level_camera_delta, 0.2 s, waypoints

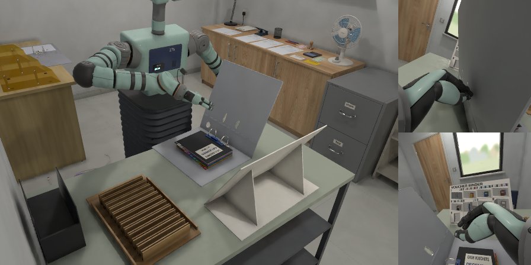R 59 560 1113, 73 56 39, 50 -5 -87, 9, tips 13 28 105, 18 47 106, 4 51 105. L 128 680 1319, -60 33 -73, -77 0 64, 0, tips 11 -40 103, 19 -40 105, 4 -43 105. Base. Camera 1601, 2 53 85, 100 -3 0

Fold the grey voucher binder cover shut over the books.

R513479501510501489491t500505500i500494500m500496500 L487497472504515496500t503491496i498507497m500504498 B500500500
